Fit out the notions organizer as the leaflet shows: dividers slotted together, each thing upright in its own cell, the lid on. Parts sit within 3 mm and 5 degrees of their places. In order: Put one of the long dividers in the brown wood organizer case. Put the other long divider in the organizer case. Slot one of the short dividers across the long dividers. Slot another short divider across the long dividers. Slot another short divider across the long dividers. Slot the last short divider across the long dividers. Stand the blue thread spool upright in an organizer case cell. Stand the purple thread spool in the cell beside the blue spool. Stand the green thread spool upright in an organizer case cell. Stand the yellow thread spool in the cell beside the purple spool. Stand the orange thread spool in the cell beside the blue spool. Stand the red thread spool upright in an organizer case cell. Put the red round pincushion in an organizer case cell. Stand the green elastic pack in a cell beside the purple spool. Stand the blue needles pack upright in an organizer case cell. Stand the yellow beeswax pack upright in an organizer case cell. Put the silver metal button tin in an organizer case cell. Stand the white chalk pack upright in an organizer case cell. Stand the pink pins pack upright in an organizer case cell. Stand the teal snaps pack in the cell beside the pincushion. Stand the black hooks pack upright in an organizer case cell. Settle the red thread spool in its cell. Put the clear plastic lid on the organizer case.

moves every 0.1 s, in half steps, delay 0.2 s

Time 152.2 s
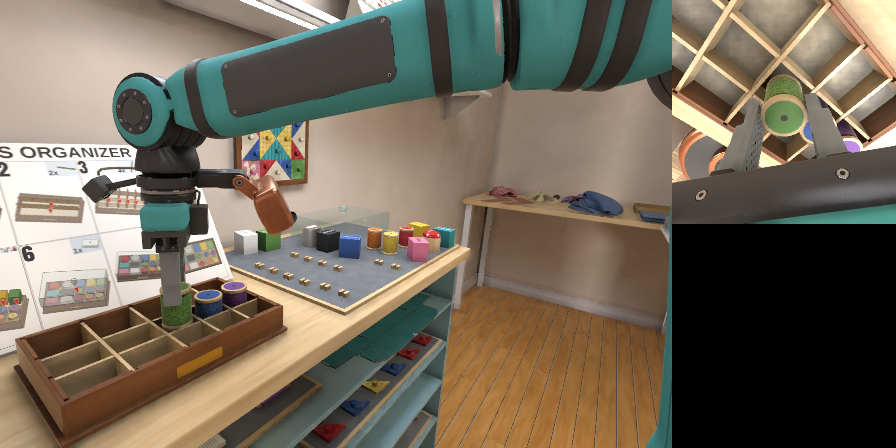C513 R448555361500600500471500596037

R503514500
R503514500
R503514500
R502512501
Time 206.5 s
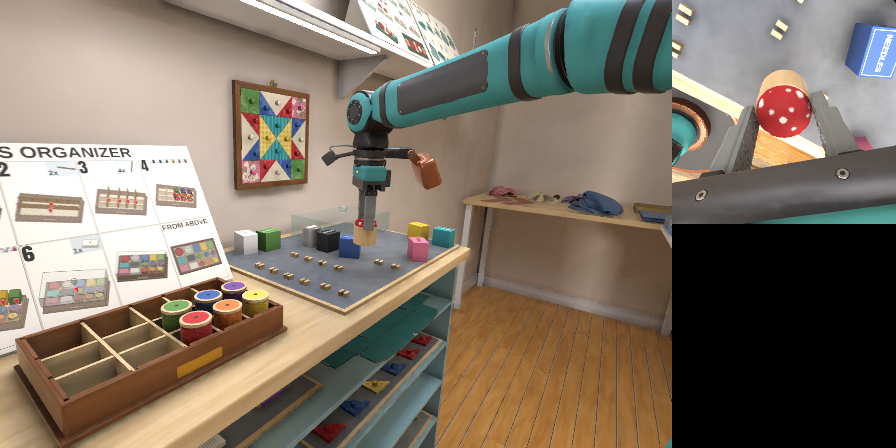C513 R512545432501600500486500599048

R398496403499494502500
R400496402499492502500
R400496402
R399498399500494503500
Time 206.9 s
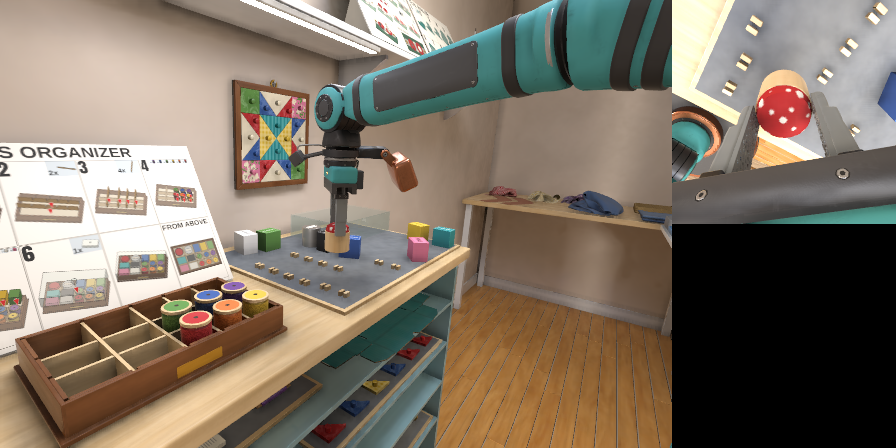C513 R497545418501600500482500598048

R398498400502494501500
R398498400500492500500
R398498400499492502500
R398500403
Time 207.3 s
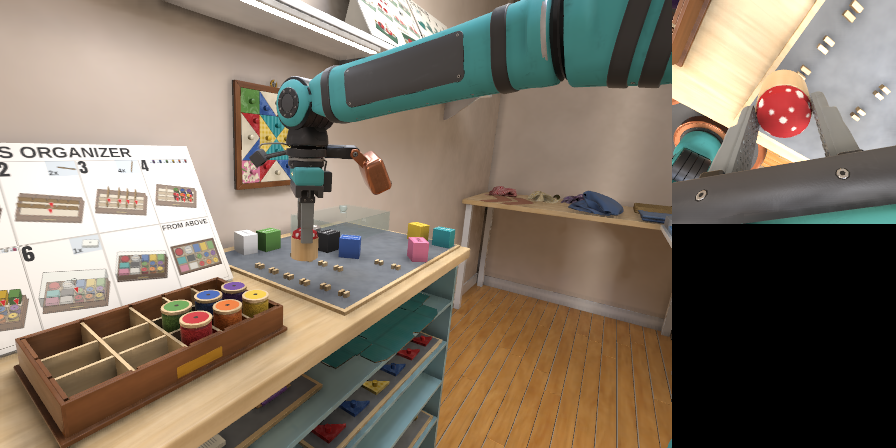C513 R484545406501600501480499598048

R398500403499494502500
R398498403499494502500
R400498402499492502500
R398498400
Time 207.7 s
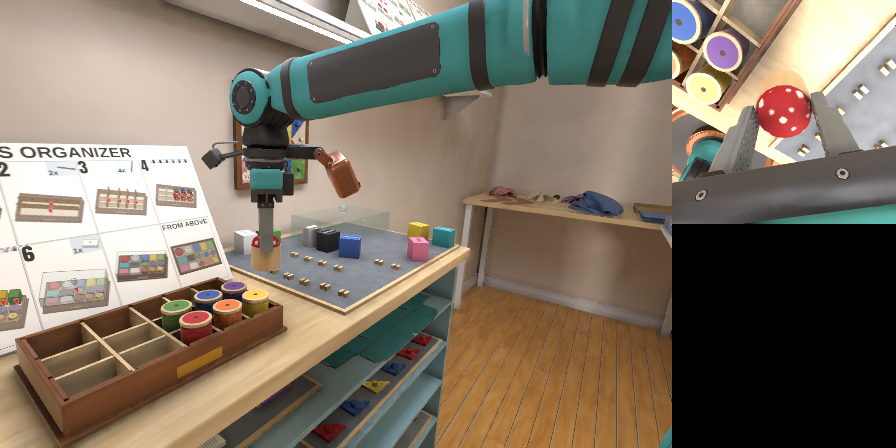C513 R466545390500600501476500597048

R398498400499494502500
R398496400499494502500
R398498400499492502500
R398496403
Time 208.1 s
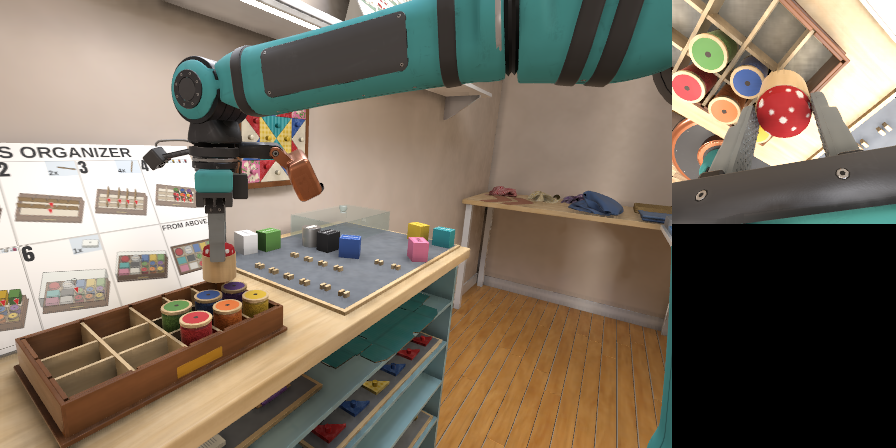C513 R451546376500600500473500596048

R400498402499494502500
R401498403500494500500
R401500403500492500500
R402500406
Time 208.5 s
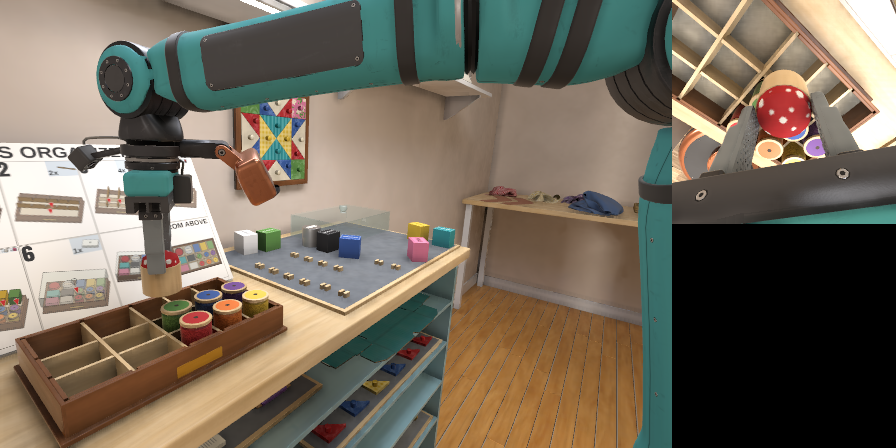C513 R438545363500600500470500595048

R412506415499494502500
R426514429
R451526452499496502500
R473532473
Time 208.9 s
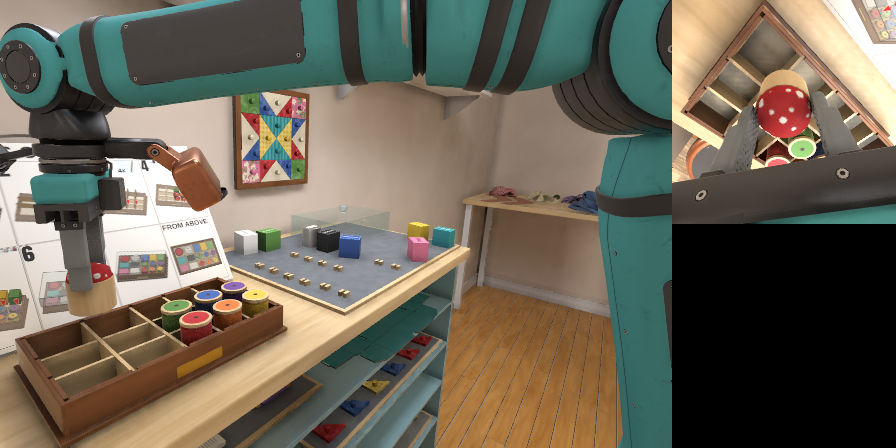C513 R422547349500600501467500594048

R489528488
hold
hold
hold
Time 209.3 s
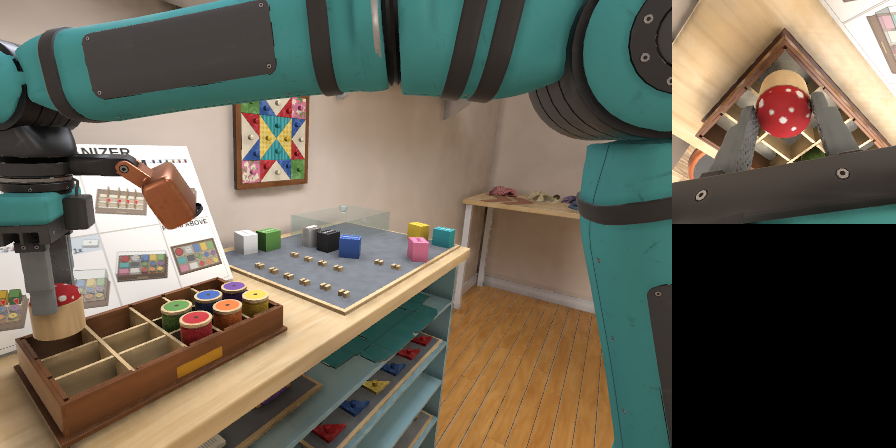C513 R420551347500600500466500594048

R503498500
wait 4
R503496503
hold
hold
R502500501
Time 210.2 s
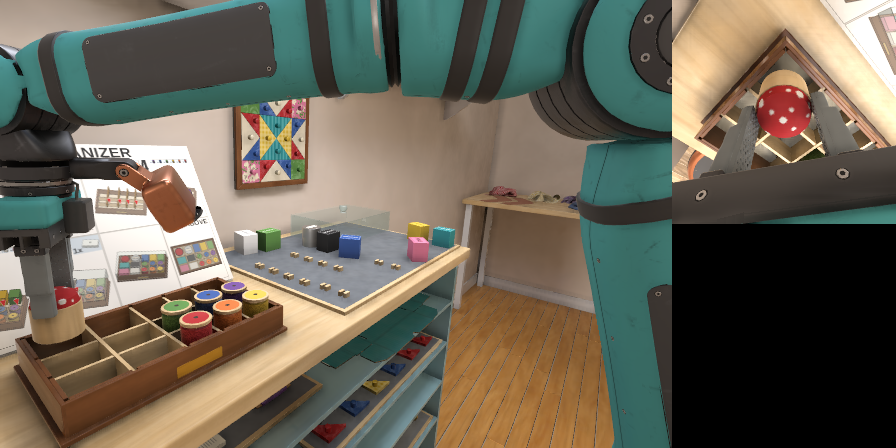C513 R420551347500600500466500594048

R502504501
R502510501
R502512501
R502512501
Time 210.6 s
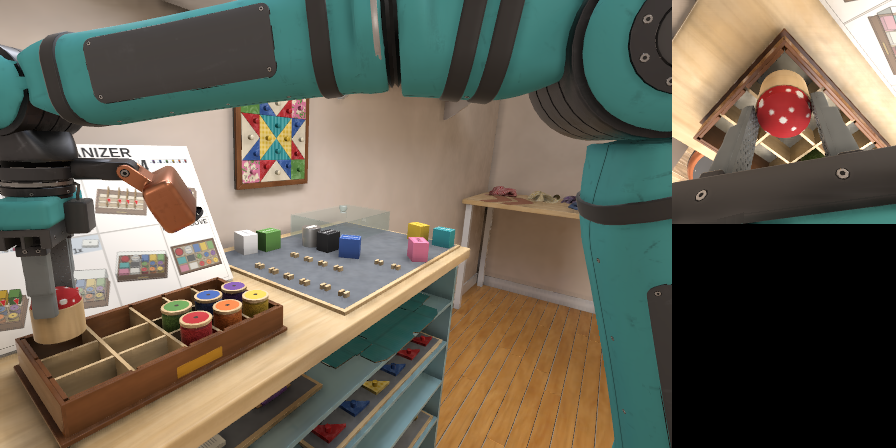C513 R420552347500600500466500594048

R503512500
R503512500
R503514500
R502514501
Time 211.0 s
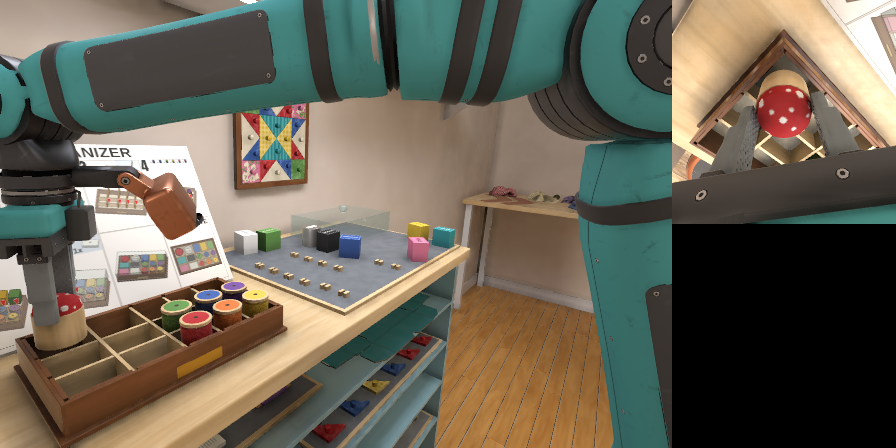C513 R420554347500600500466500594048

R500512500
R500512500
R500512500
R503512500
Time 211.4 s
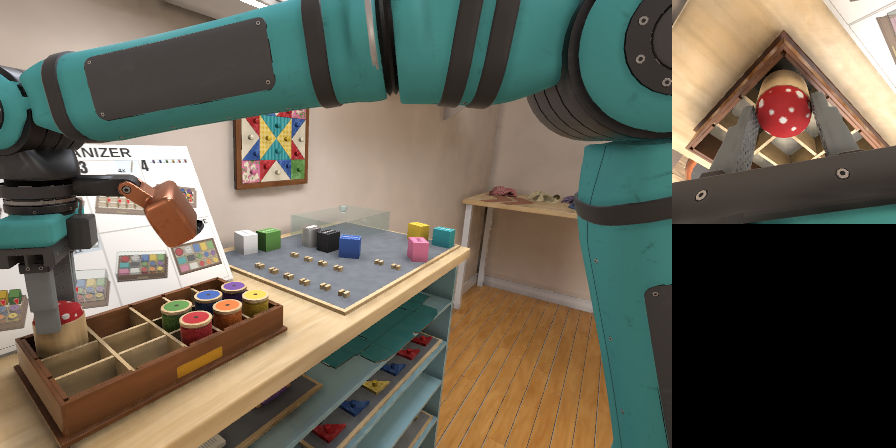C513 R420557347500600500466500594048

R503512500
R503512500
R502512501
R502512501
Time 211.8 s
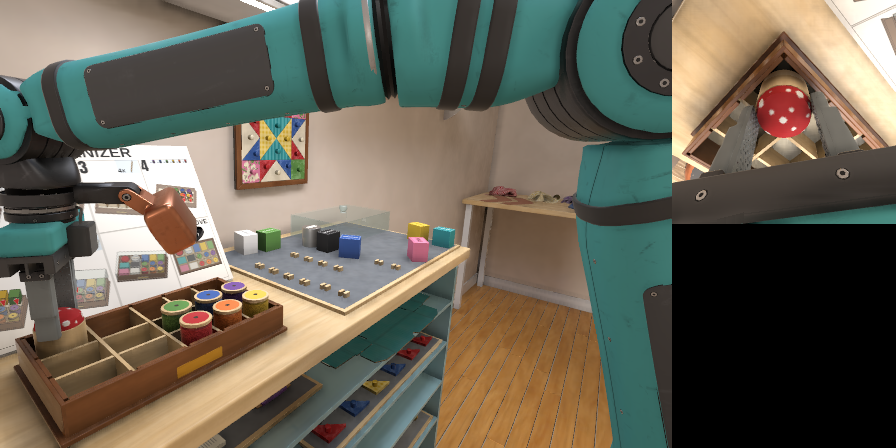C513 R420559347500600500466500594048

R502510501
R503508500
R503506500
R503504500
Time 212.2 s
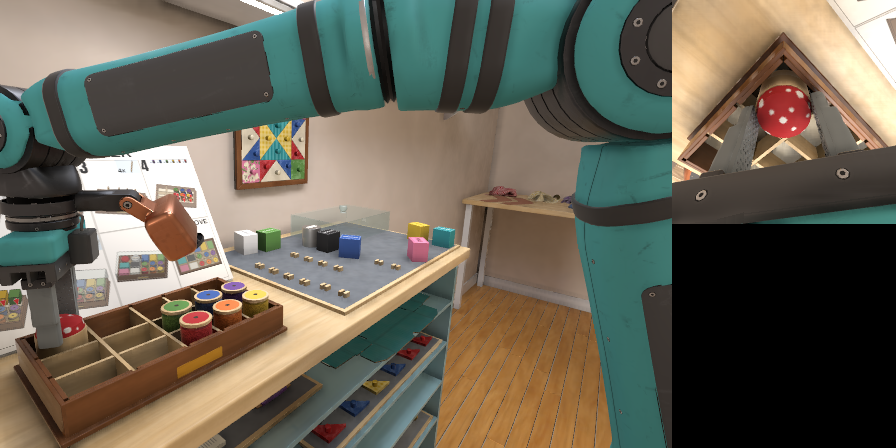C513 R420561347500600500466500594048

hold
R503500500
hold
hold
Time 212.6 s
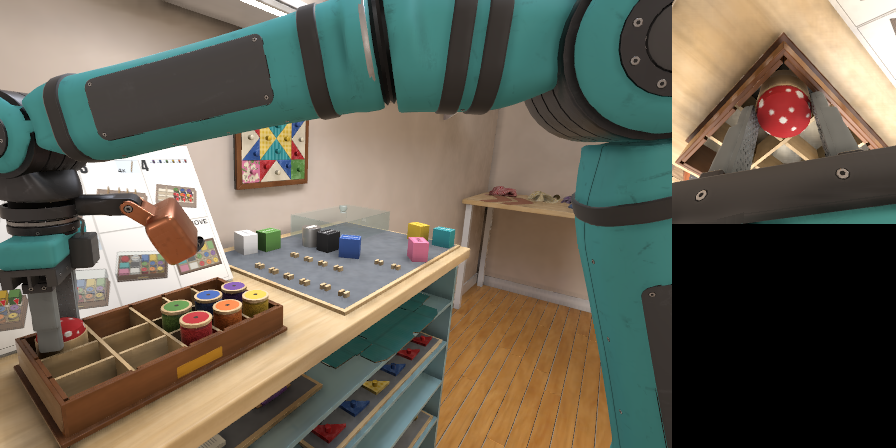C513 R420562347500600500466500594048

hold
R502498501500500500514
R502498501500500500509
hold
hold
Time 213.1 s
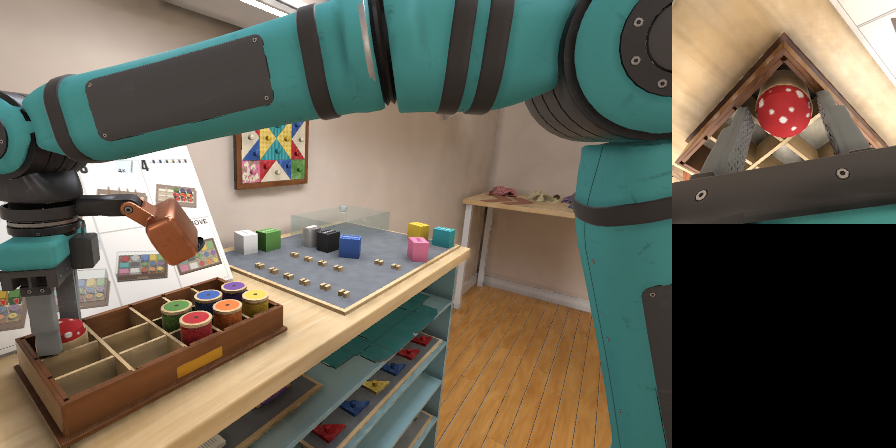C513 R420562347500600500466500594059

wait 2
R501484498
R503470500
R506448505501500498500
R513434516501498498500
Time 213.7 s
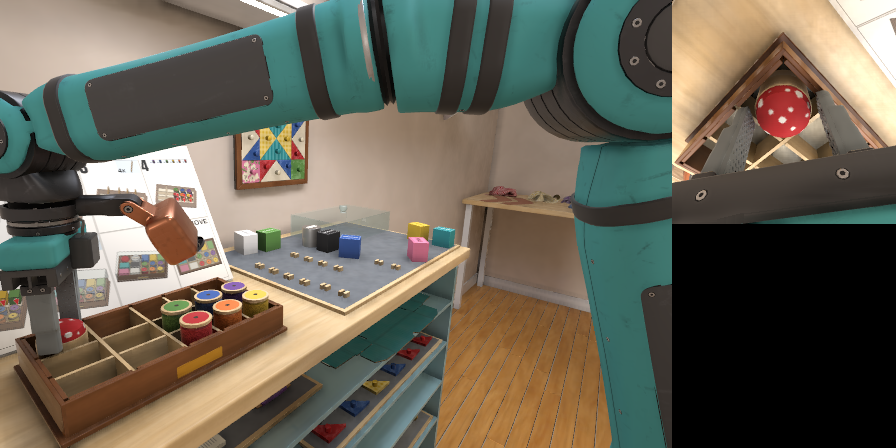C513 R420561347500600500466500594057

R530438545503494497500
R547450575504488498503
R562468601504484498500
R570480613505482497495
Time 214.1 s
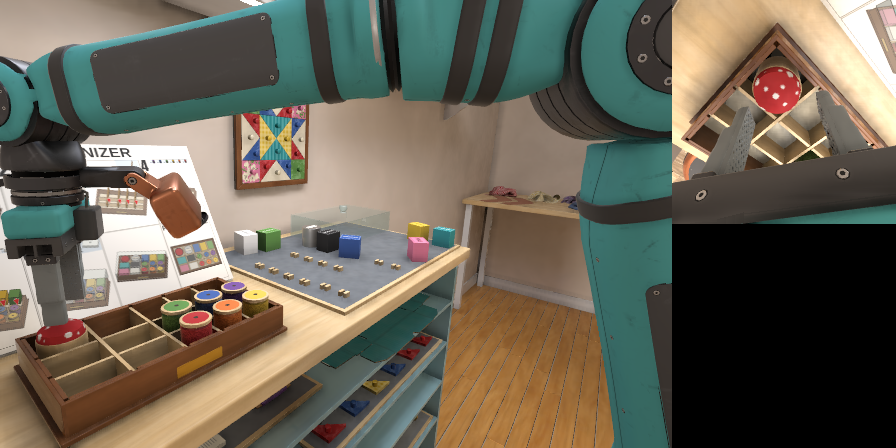C513 R423552352501600501464499593060

R575488616504482495500
R575490619504482495500
R575492619504482495500
R574494621505482497500
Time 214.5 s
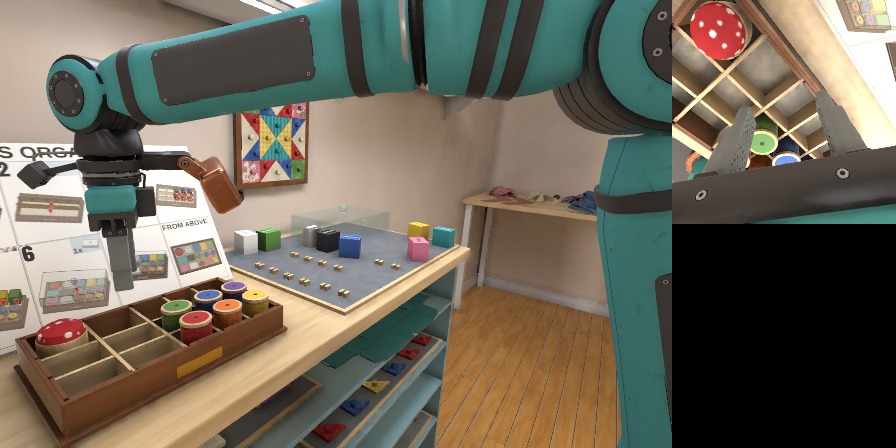C513 R435550371503600503454498589055

R574492621507482495500
R574490621507482495503
R572490620505480494500
R572490620504480495497
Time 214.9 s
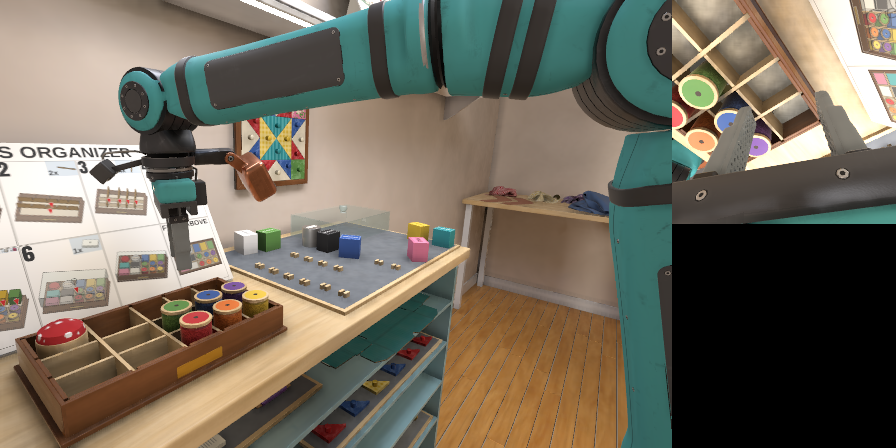C513 R444549387504600506447498585057

R572492620504482495500
R572492620504482495500
R572492620505482494500
R572492620505482494500
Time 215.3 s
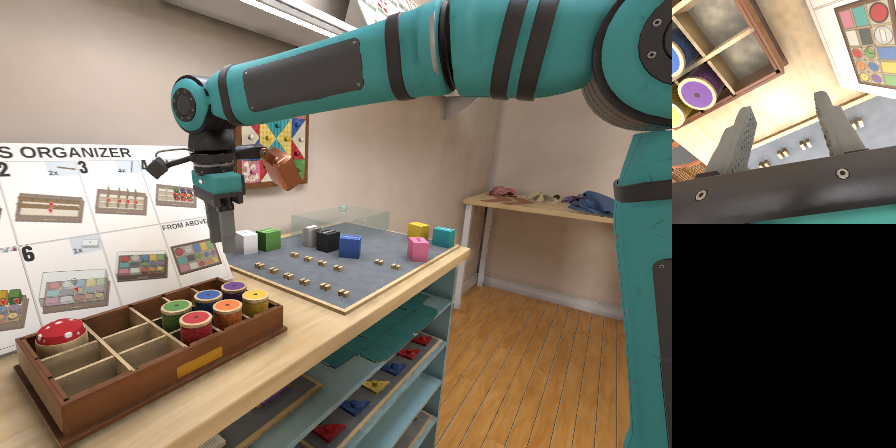C513 R455548405506600507439498579054

R572492620505482494500
R566492622505482494500
R549492626505484494503
R529494631505484494500
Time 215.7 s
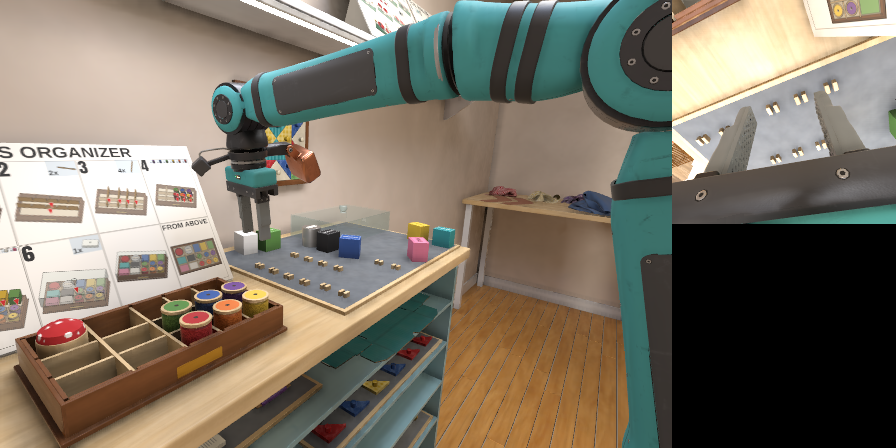C513 R467547425508599510430499572054

R504494633504488495495
R484496632505488497500
R470498631505490497500
R461500629507492495500
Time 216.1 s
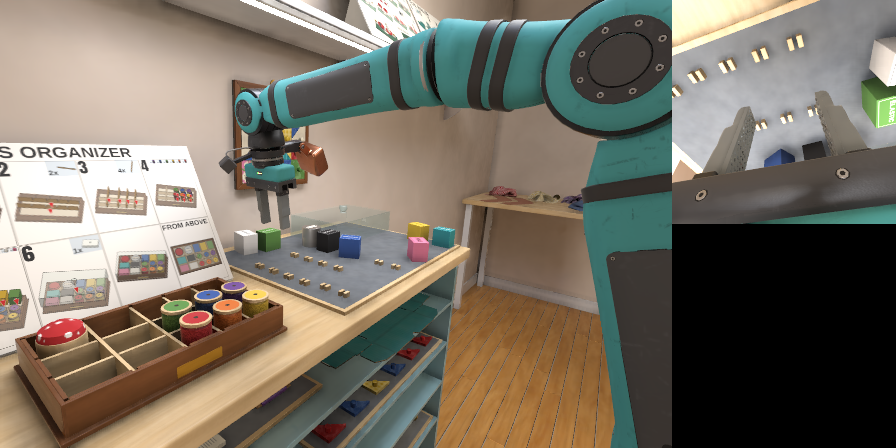C513 R468546445510599512426499567052

R458500629507492495500
R460502627504492495500
R466514610504494495500
R474528585503494497500
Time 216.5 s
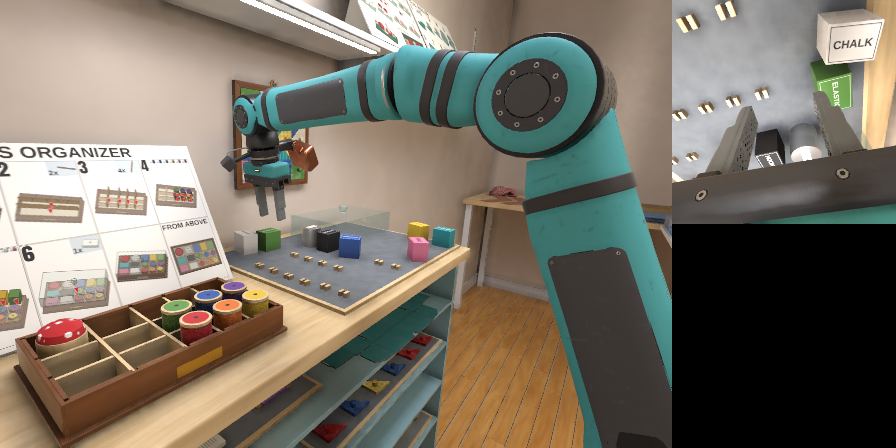C513 R462547464512598515423500563052

R485538553504496498500
R492540525
R498528509
hold
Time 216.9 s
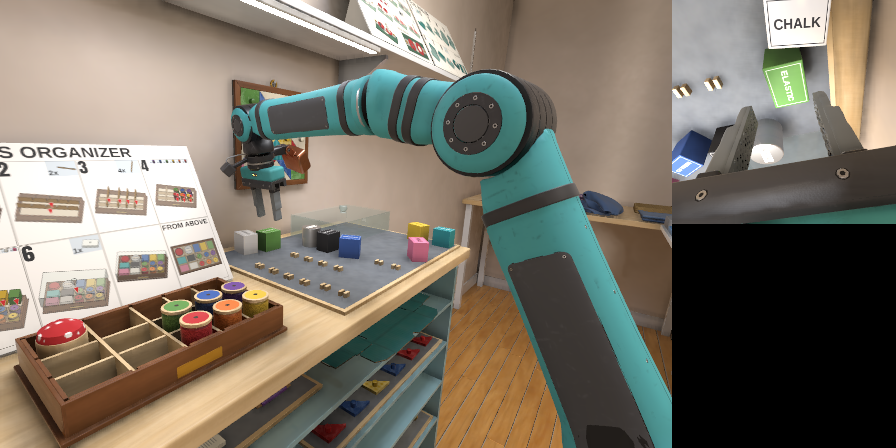C513 R460552473513598516421500562052

hold
hold
hold
hold
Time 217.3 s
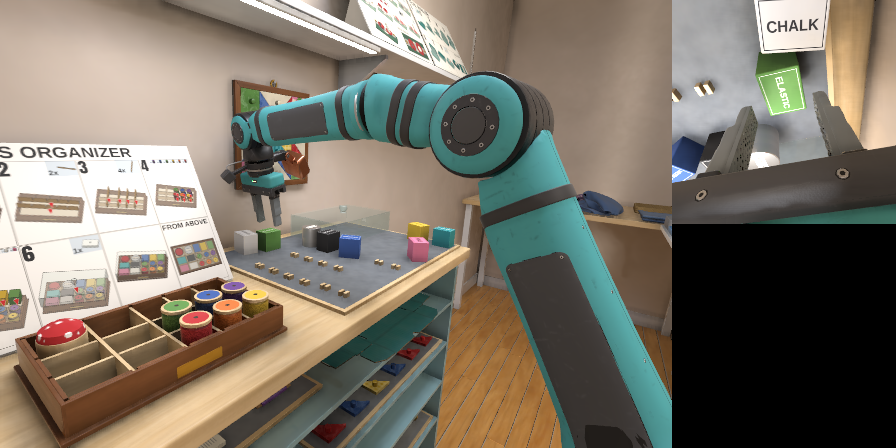C513 R460554473513598517421500562052

hold
R501496496
R499496494
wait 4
R501504498
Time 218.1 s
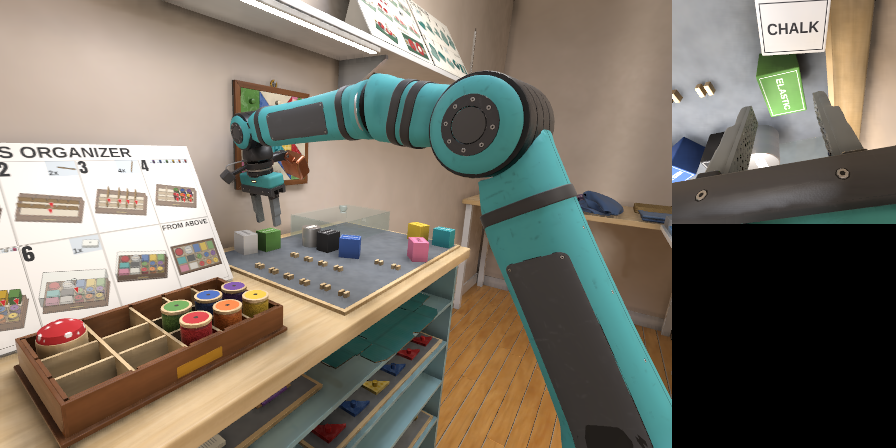C513 R459554473513598517421500562052

R501512498
R501524498
R500532497
R500532497
R500528497
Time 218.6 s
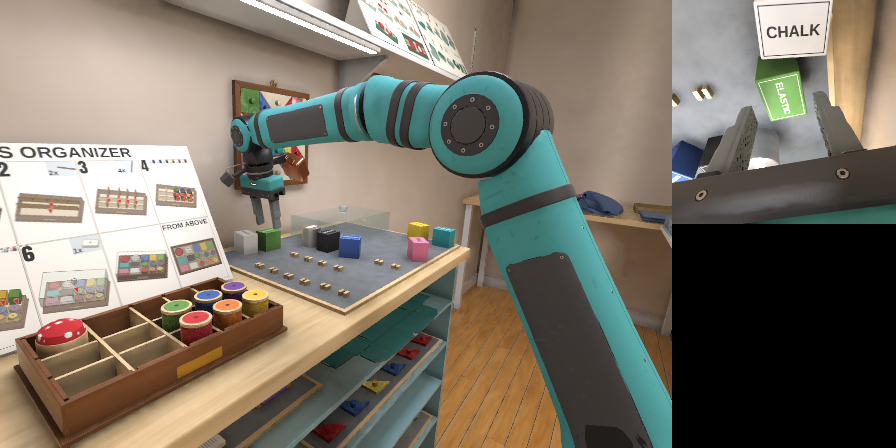C513 R459557473513598517421500562052

R501516498
hold
hold
hold
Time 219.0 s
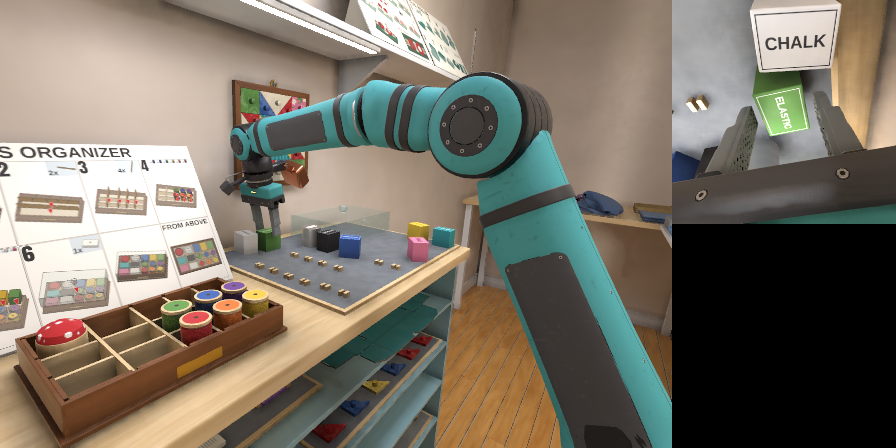C513 R459561473513598517421500562052

hold
R501498498500502500481
hold
hold
hold
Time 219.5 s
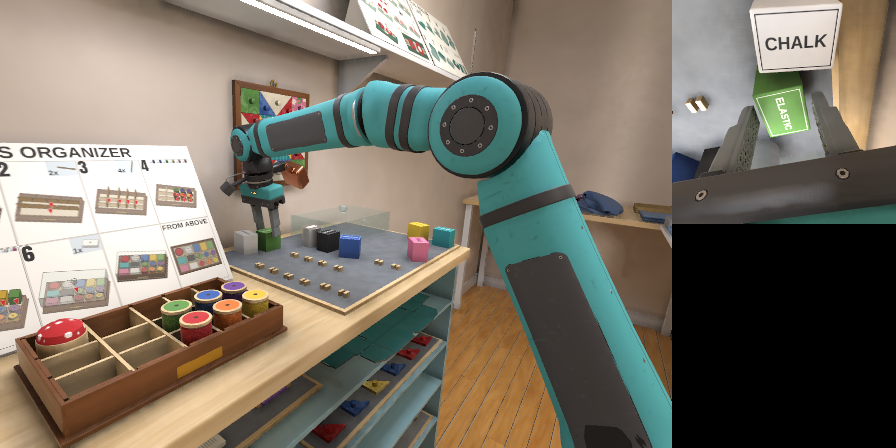C513 R459561473513598516422500562038

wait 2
R500484497
R500468497
R501444496500500503500
R504424493501498506500
R513412477499490504500
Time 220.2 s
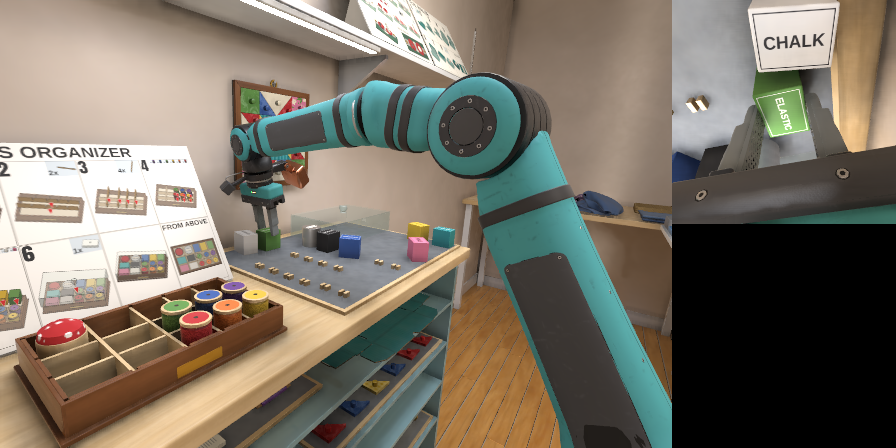C513 R459558473513598516422500562038

R524410458497480503500
R536430434496466502500
R547456415496458502500
R555480405494452501500
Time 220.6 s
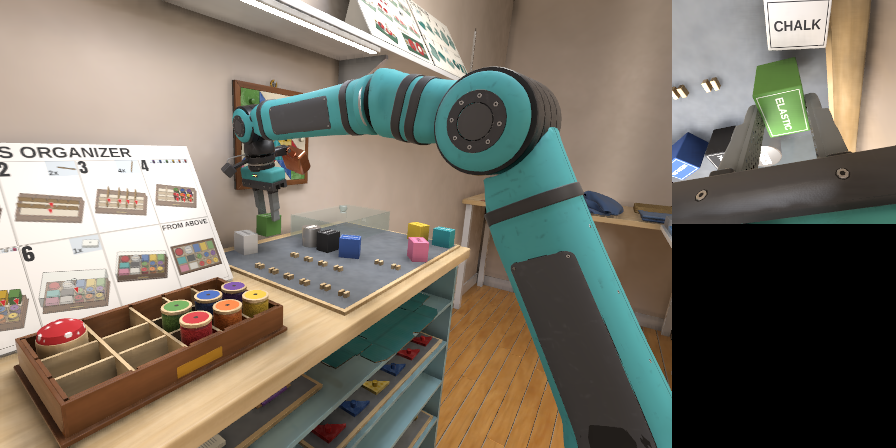C513 R462546469509598516417499556038

R560492399494450501500
R559496398496448499500
R560498396497448500500
R560498396497448500500
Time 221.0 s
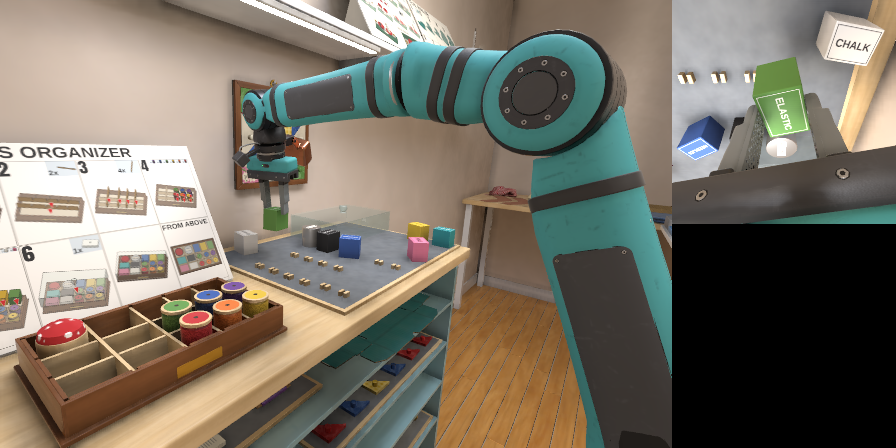C513 R468544457506599516407500536038

R557498397499448502500
R543498401497448500500
R527496405499448502500
R505496413500448500500
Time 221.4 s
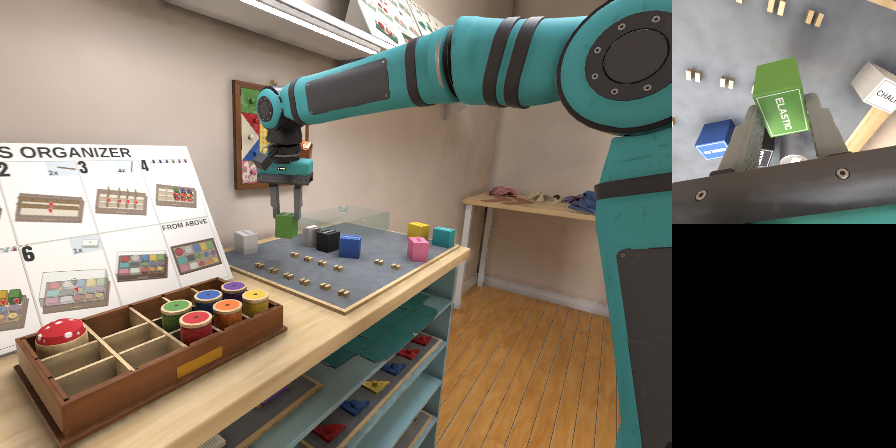C513 R477544442501599516400500510038

R487498419500448500500
R477498421500446500500
R468498422500446500500
R468496422502446501500
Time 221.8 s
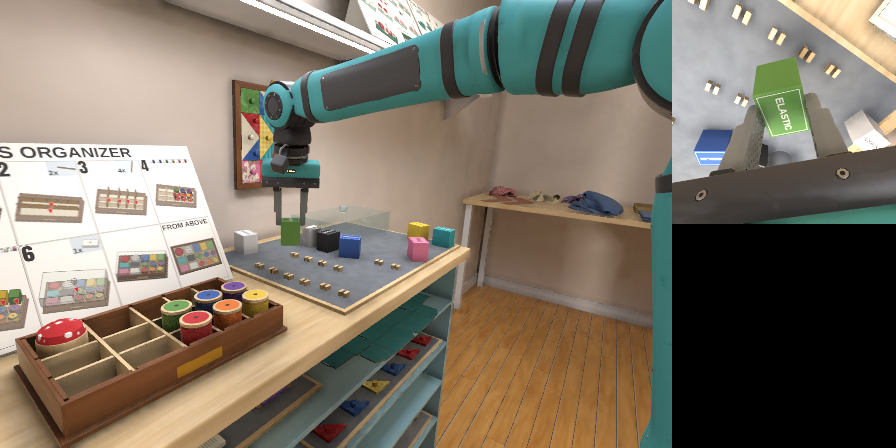C513 R477544427497599515402500479038

R466496422502448501500
R466496422503448503500
R464498421503448503500
R455496413503450503500
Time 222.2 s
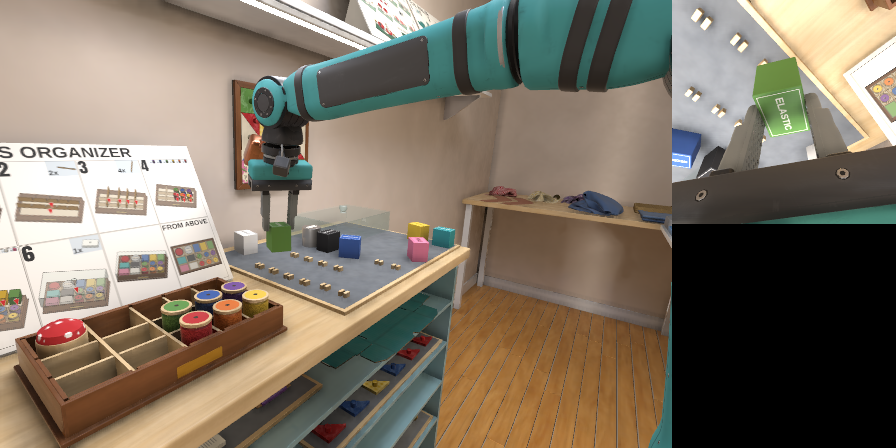C513 R472544416493599515412501453038

R443496403503452503500
R428498396503458503500
R420502392502462504500
R425510402502470504500
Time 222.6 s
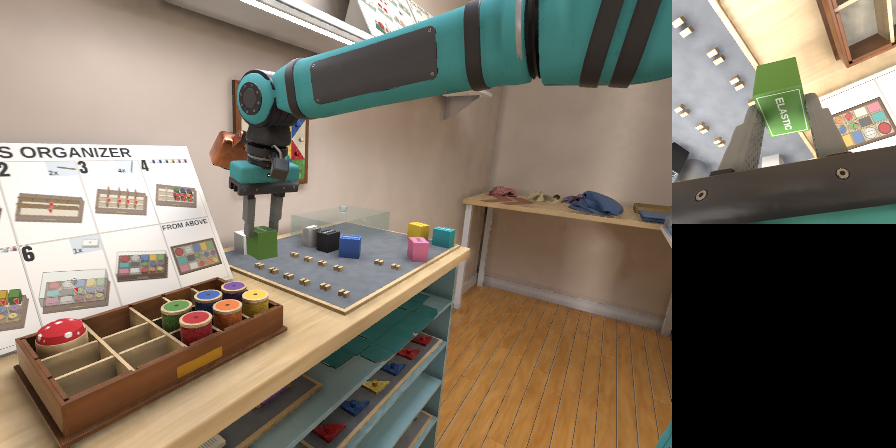C513 R465544405489598514425501434038

R437520419499476504500
R458532447499486504500
R477536471
R492528488
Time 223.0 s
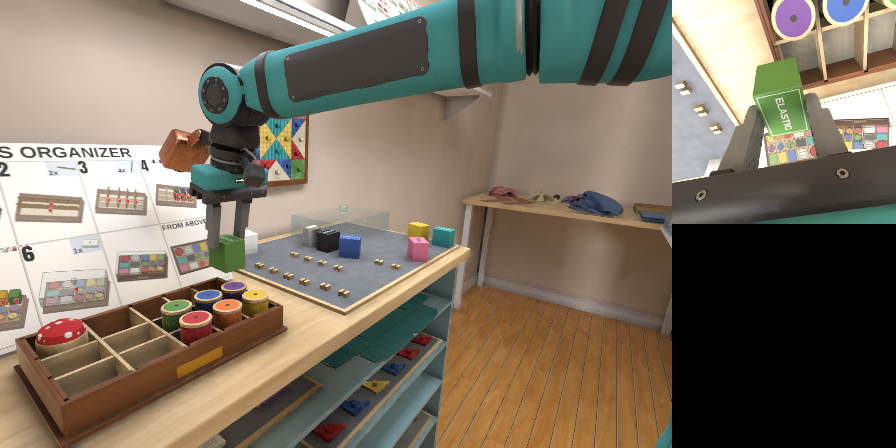C513 R453547390485598513437501422038

hold
hold
hold
hold
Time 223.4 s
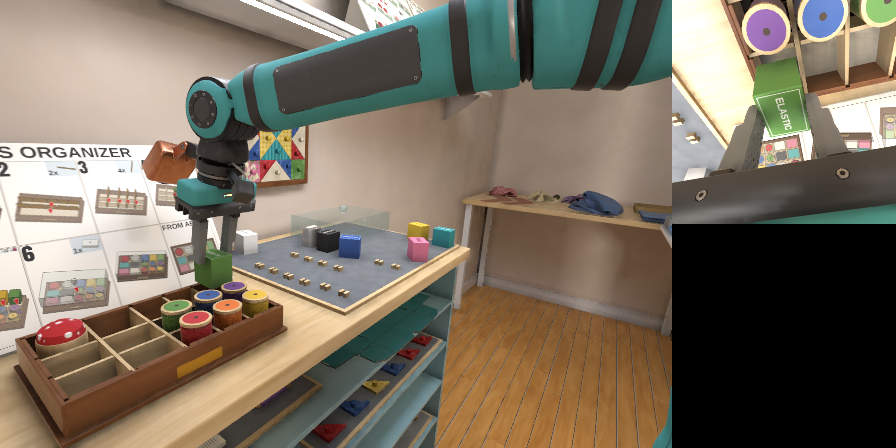C513 R452550389484598513438500422038

hold
hold
R503498500
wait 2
R503500500
R503504500
R503508500
R503512500
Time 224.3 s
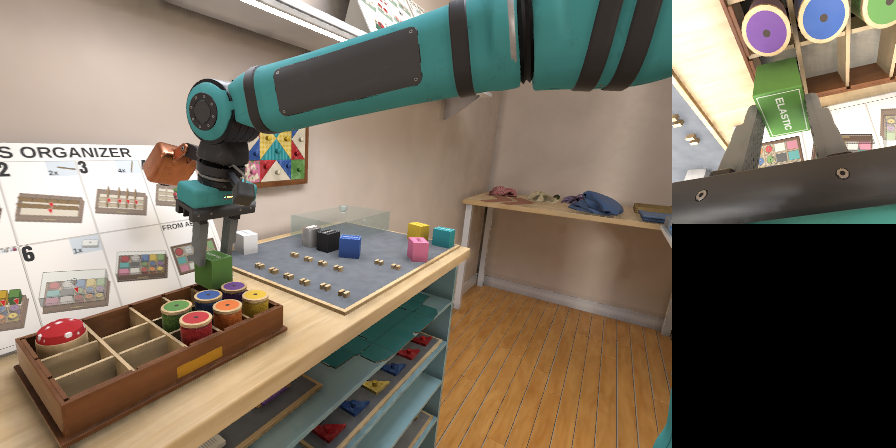C513 R452551389484598513438500422038

R503512500
R503512500
R503512500
R501512498
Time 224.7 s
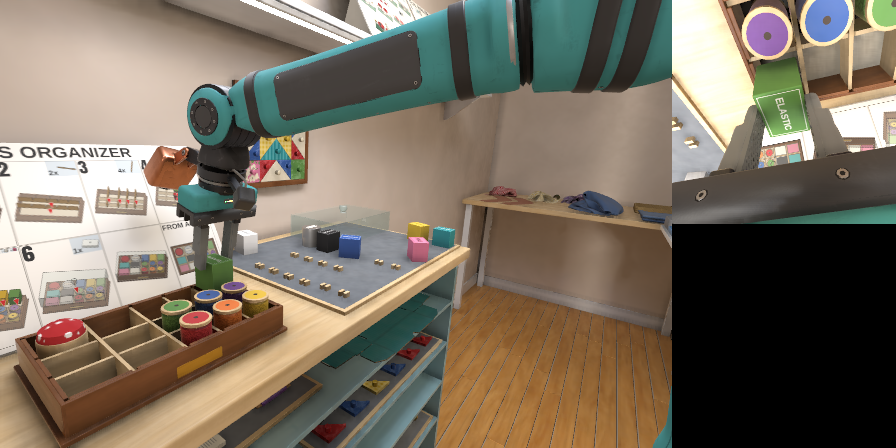C513 R452553389484598513438500422038

R501514498
R501514498
R503514500
R503512500
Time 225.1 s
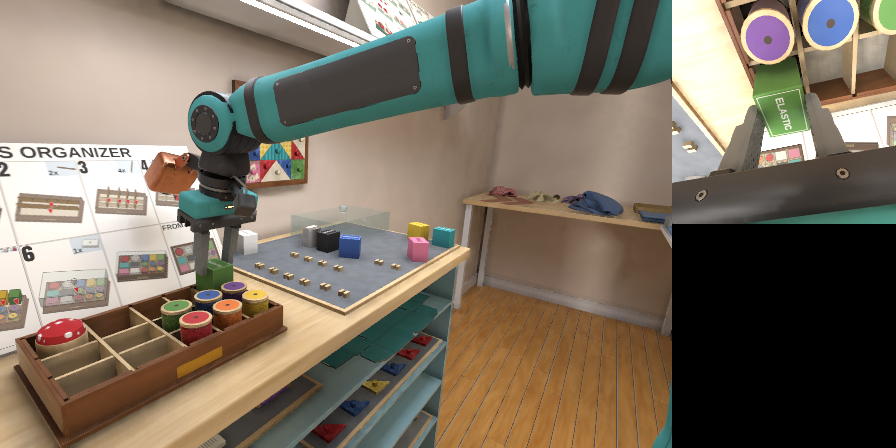C513 R452555389484598513438500422038

R503512500
R501512498
R501512498
R501512498
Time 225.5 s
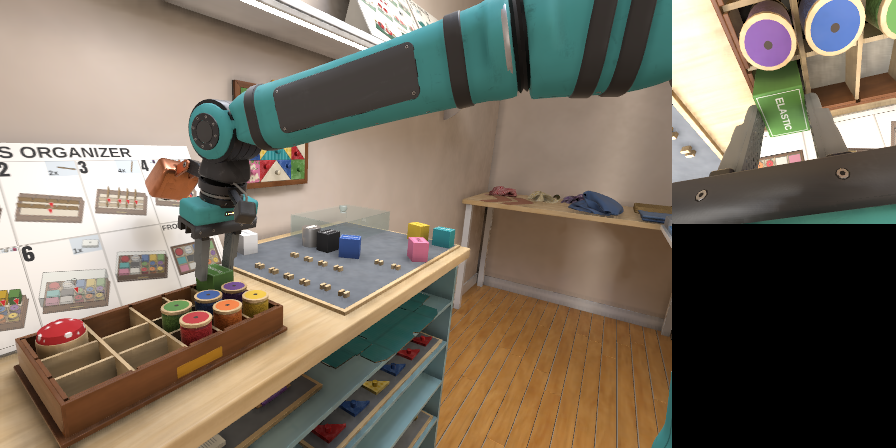C513 R452557389484598513438500422038

R501510498
R501510498
R501508498
R501506498
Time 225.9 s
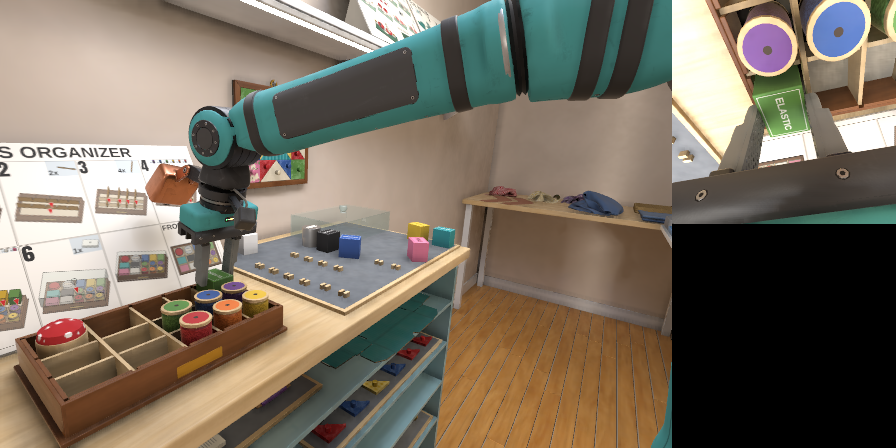C513 R452559389484598513438500422038

R501504498
R501504498
hold
hold
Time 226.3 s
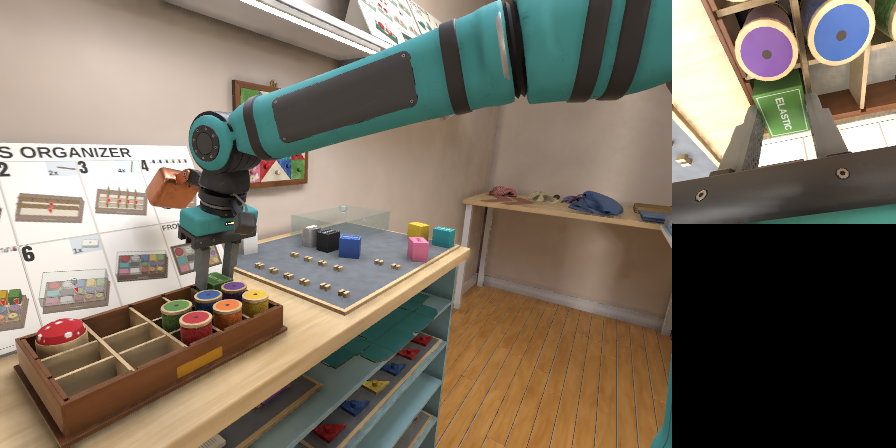C513 R452561389484598513438500422038

R501500498500500500514
R501500498500500500507
hold
R503496500
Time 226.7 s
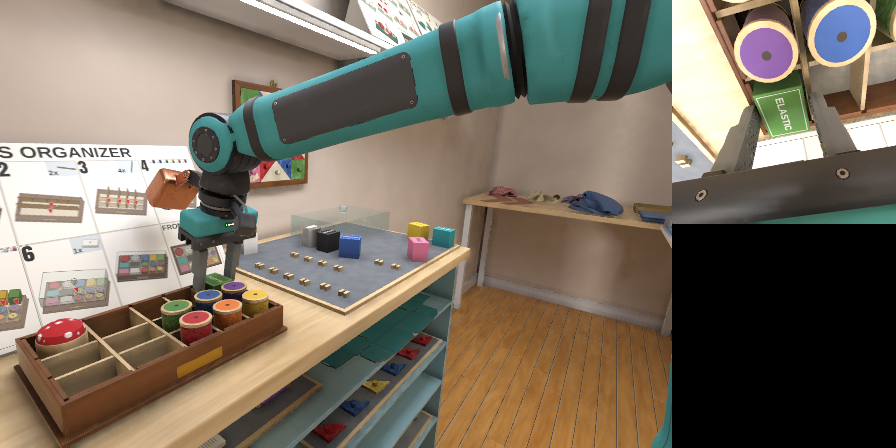C513 R452561389484598513438500422046

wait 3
R501484498
R501470498
R506448502499498502500
R514436511499496502504
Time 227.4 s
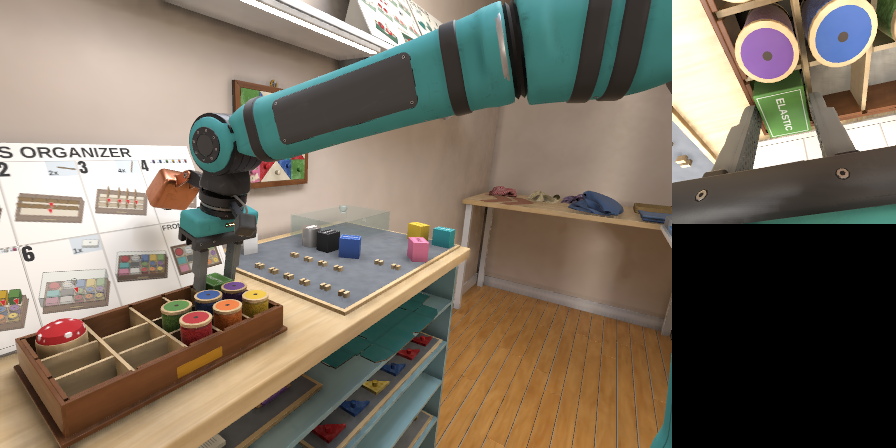C513 R452560389484598513438500422045

R533438538499492502500
R553450565500488500500
R569468589500484500500
R578480601501482498500
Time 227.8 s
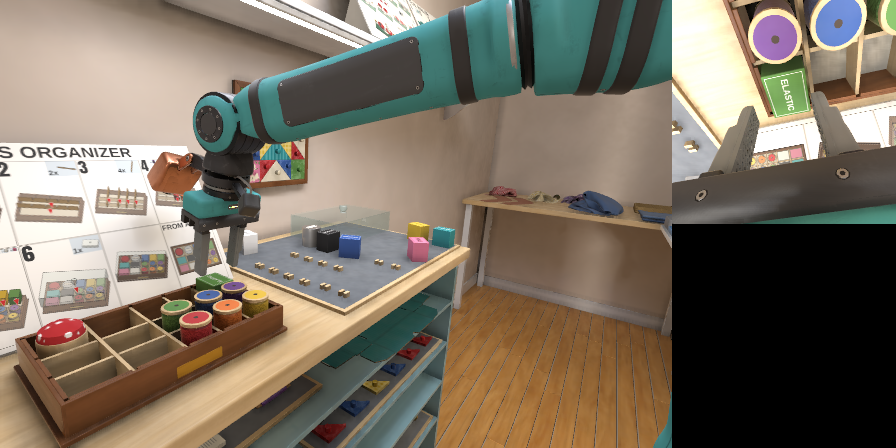C513 R454552392483598512440499420049

R581486603501480498500
R582490604501480498500
R582492604501480498500
R584492606500480500500
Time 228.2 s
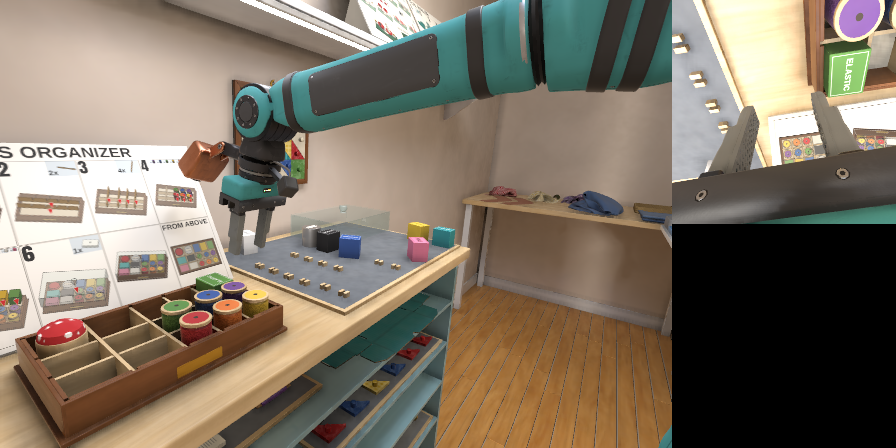C513 R466549406482598510447499415049

R584492606500482500500
R584492606501482498500
R584494606503482500500
R582494604503480500504
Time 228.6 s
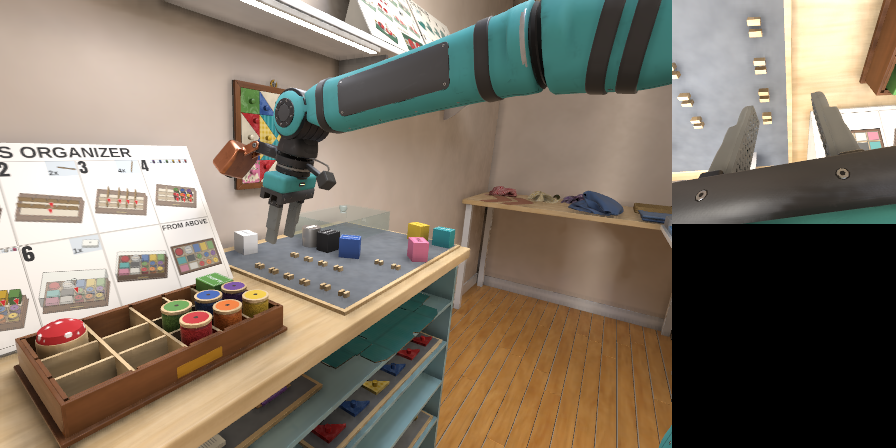C513 R478548422481598508456499410049

R582494604503480500500
R582492604501480498500
R584492606501480498500
R582492604501480498503
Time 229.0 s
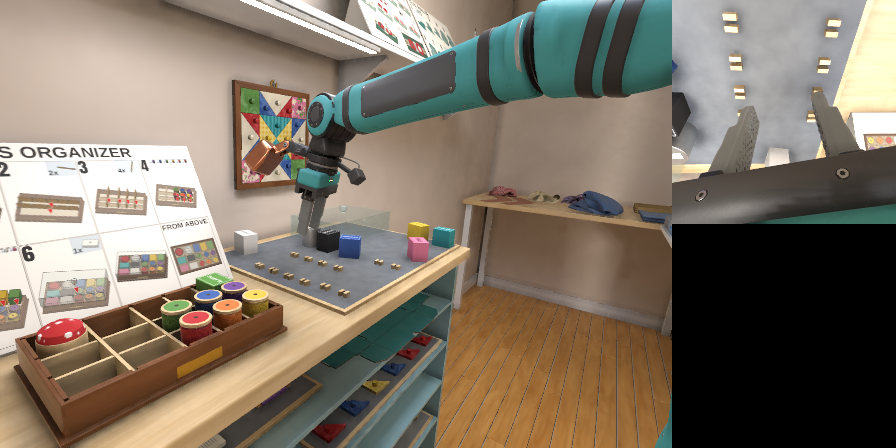C513 R490548438480598507466500406049

R582494604502480501500
R581496600502480501500
R571510587502484501500
R556526567501488498500
